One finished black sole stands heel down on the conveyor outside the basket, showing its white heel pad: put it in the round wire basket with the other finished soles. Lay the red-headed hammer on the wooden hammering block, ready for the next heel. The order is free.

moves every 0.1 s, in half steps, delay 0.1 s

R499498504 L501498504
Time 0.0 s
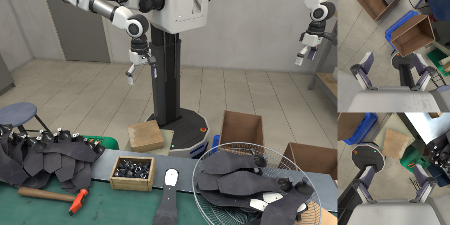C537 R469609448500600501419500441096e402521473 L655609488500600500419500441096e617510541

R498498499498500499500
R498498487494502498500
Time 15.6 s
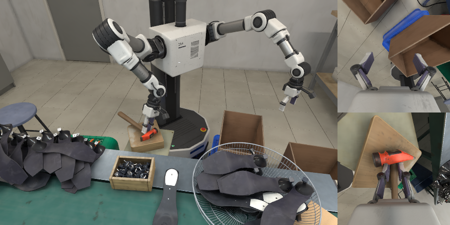C537 R467680451472592474441462428020e438565461 L655674488500600500419500441096e617575541

R499498502500500500522
hold
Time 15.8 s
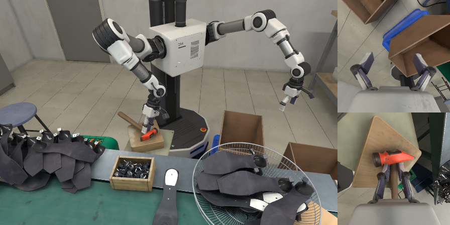C537 R467680451472592474441462429022e438565461 L655674488500600500419500441096e617575541

hold
R501498503
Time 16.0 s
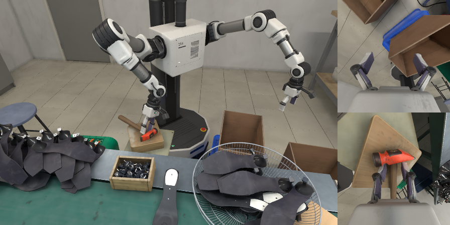C537 R467680451472592474441462428043e438565461 L655674488500600500419500441096e617575541

R501496504
R503488510503498499500
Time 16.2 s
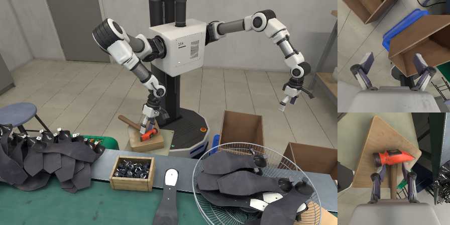C537 R467680451472592474441462428043e438565461 L655674488500600500419500441096e617575541

R504474512503500499500
R509448505501506496500
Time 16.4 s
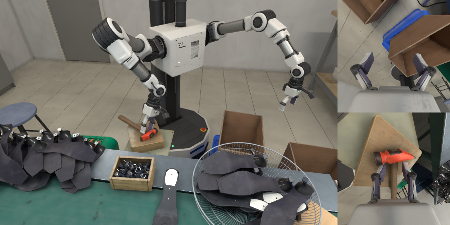C537 R467678452473593475441463428043e437563462 L655674488500600500419500441096e617575541

R514424490500514494507
R514408465500524489500
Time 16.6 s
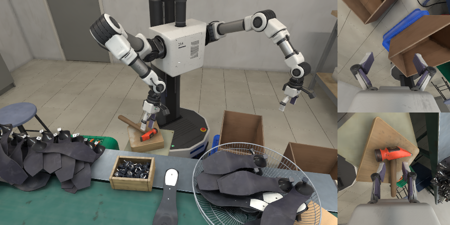C537 R468673452473593475439464429043e436561464 L655674488500600500419500441096e617575541

R514404441498532487507
R515414427497536484500
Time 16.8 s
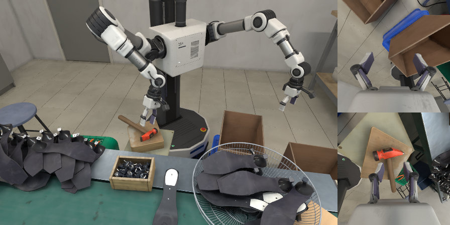C537 R470662446476595478429467437054e429555472 L655674488500600500419500441096e617575541

R521426421497536484503
R530446407496536486500
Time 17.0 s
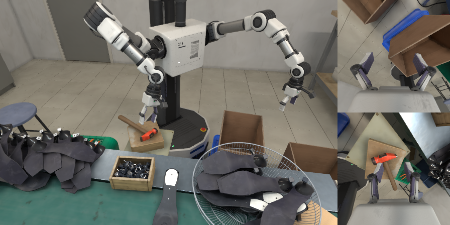C537 R471656440478595480422470445056e429553474 L655674488500600500419500441096e617575541

R537466399494534485500
R541480394494534485500
